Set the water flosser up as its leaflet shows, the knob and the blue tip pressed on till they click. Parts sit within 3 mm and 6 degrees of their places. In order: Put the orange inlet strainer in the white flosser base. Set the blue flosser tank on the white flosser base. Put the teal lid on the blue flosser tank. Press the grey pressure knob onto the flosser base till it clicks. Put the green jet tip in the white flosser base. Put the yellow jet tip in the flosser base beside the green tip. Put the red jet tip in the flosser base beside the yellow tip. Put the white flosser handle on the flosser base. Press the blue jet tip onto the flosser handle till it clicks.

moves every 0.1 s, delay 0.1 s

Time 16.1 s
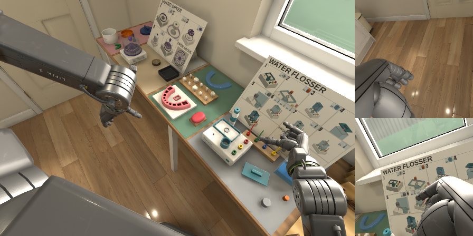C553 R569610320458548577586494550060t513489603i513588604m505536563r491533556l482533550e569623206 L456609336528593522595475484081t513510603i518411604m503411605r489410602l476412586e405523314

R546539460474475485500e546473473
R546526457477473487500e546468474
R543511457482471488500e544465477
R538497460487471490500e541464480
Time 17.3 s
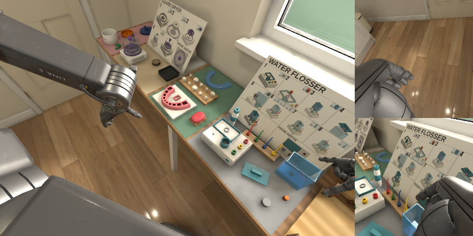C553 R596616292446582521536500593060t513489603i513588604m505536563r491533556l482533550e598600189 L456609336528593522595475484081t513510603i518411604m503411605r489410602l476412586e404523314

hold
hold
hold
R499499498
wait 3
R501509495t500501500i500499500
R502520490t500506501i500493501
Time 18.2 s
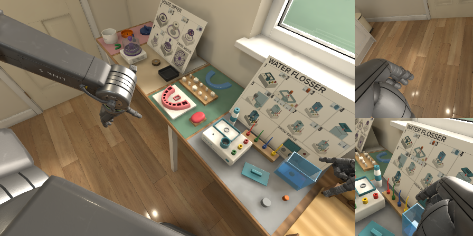C553 R595616292446582520535500593060t513489603i513587604m505536563r491533556l482533550e598600189 L456609336528593522595475484081t513510603i518411604m503411605r489410602l476412586e404523314

R504536484t500512501i500488501
R505547480t500515501i500490500
R506555478t500513500
R507559478t500512500i500494499
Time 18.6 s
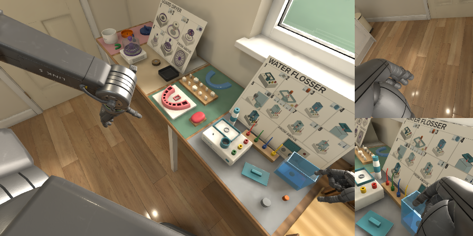C553 R597630286446582521535500594038t513505605i513573606m505536563r491533556l482533550e592603184 L456609336528593522595475484081t513510603i518411604m503411605r489410602l476412586e404523314

R508562480t500513500i500491500
R509561483t500511500i500489500
R509554488t500499500i500498500
R508544492t500509498i500490498m500500499r500501498l500500499
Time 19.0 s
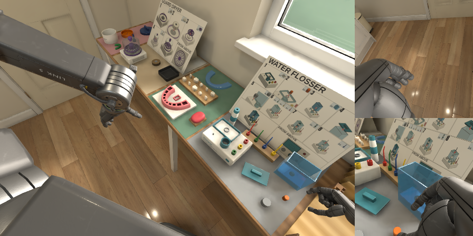C553 R600648281446581521535500594021t513516605i513564606m505536563r491533556l482533550e587605182 L456609336528593522595475484081t513510603i518411604m503411605r489410602l476412586e404523314

R506532497t500499500i500496500r500501499
R505522499t500503500i500496500
R503512501t501508499i501492499
Rt502522494i503478493m500500498r500500498l501501498
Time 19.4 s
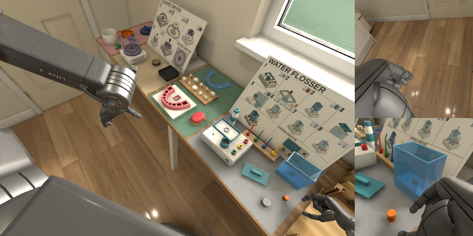C553 R602658280446582521535500594018t513518604i513560605m505536562r491534555l482533550e584608184 L456609336528593522595475484081t513510603i518411604m503411605r489410602l476412586e404523314

Rt500502500i500497500m500500501r500500501l501500500
Rt499493502i499508502r500500501l500500501
hold
Ri499507501
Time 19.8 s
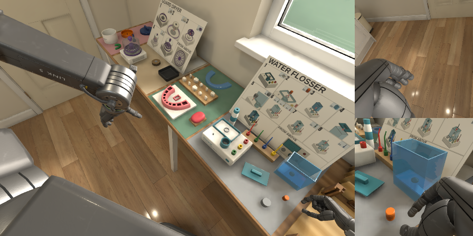C553 R602659280446582520535500594010t513523604i513555605m505536562r492534555l482533550e584609185 L456609336528593522595475484081t513510603i518411604m503411605r489410602l476412586e404523314

R497502504t500498500
R492507512
R487512518
R483516520
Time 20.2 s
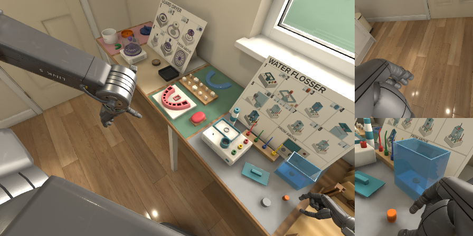C553 R600661283446582520535500594015t513520605i513559605m505536563r492534556l482533550e584611188 L456609336528593522596475484081t513510603i518411604m503411605r489410602l476412586e404523314

R482515517
R483512511
R487508506t500506500i500495500
hold
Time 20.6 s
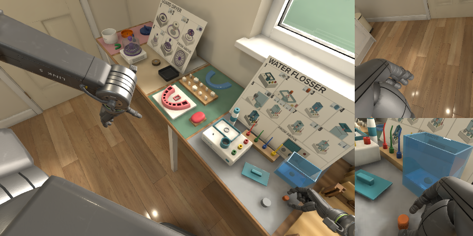C553 R595665288446582520535500594015t513520604i513559605m505536563r492534556l482533550e582613191 L456609336528593522596475484081t513510603i518411604m503411605r489410602l476412586e404523314

Ri500494500
R499501500t500504500i500494500
Rt500504500i500494500
Rt500504500i501494500
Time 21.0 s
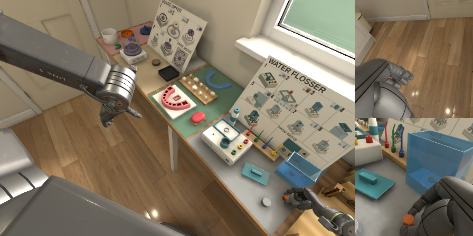C553 R594666288446582520535500593006t513526605i513552606m505536563r492534556l482533550e581614191 L456609336528593522595475484081t513510603i518411604m503411605r489410602l476412586e404523314

Rt500503499i501496499
Rt500507498i501492497m500500498r500500498l501500499
Rt501512496i502488495m500500497l501500498
Rr500500497
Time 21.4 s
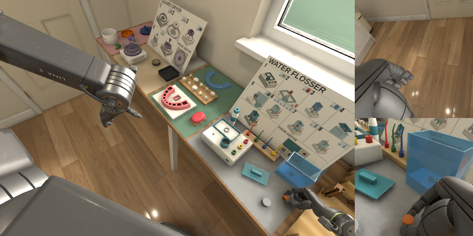C553 R594666288446582520535500593004t513526605i513550606m505536562r492534555l482533550e581614191 L456609336528593522595475484081t513510603i518411604m503411605r489410602l476412586e404523314

Rt501513496i502488496m500500497l501500498
Rm500500497r500500498l501500498
R499498499r500500498
R498492500500499500500m500500497r500500498l500500498
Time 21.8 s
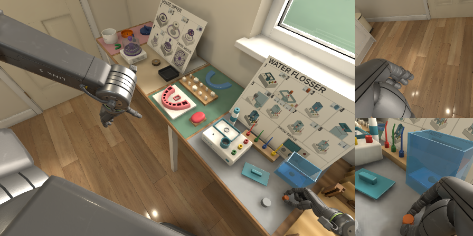C553 R594666288446582520535500593004t513527604i514550606m505536558r492534552l483533547e581614191 L456609336528593522595475484081t513510603i518411604m503411605r489410602l476412586e404523314

R494484501
R486474504500498499500m500500497r500500498l500500498
R476466507500497500500
R465460511500496500500
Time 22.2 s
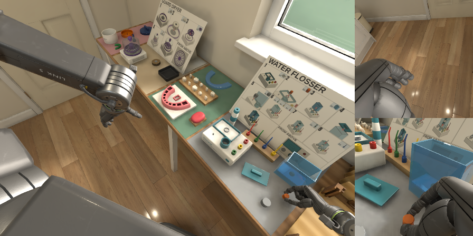C553 R592661289446582520534500594004t513527604i514550606m505537555r492534550l482533545e582613190 L456609336528593522596475484081t513510603i518411604m503411605r489410602l476412586e404523314

R458456514500496500500t502513496m500501498r500501498l500501499
R455457520500496500500
R453460526501496501500e494512522
R455467535501496501500e492517536
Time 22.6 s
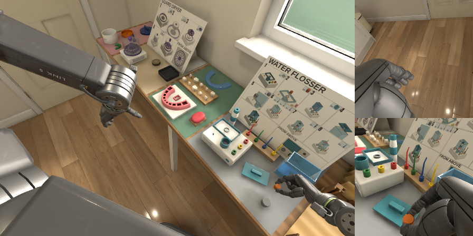C553 R579647295446583517530500595004t513527604i514550606m505537553r492534548l482534544e582613191 L456609336528593522596475484081t513510603i518411604m503411605r489410602l476412586e404523314

R458474544501496501500
R462483551500496500500r500501499l500501499
R466490556500496500500
R470496560500495500500
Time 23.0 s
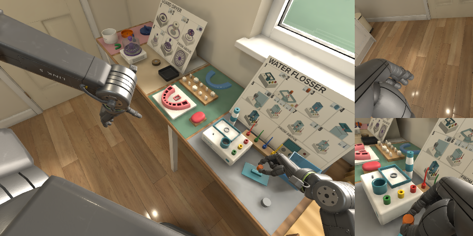C553 R565640309445582514526500597004t513527604i514550606m505538553r492535548l482535543e580619204 L456609336528593522596475484081t513510603i518411604m503411605r489410602l476412586e404523314

R473501562501495500500
R476505563501496500500
R477510562501496500500
R480514561
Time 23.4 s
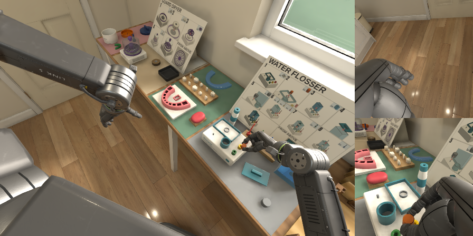C553 R557640329444582511521500598004t513527604i514550606m505538553r492535547l482535543e576621225 L456609336528593522596475484081t513510603i518411604m503411605r489410602l476412586e404523314

R482518558501497500500
R486520550e494485549
R491519540e501484539
R496516528e505486528
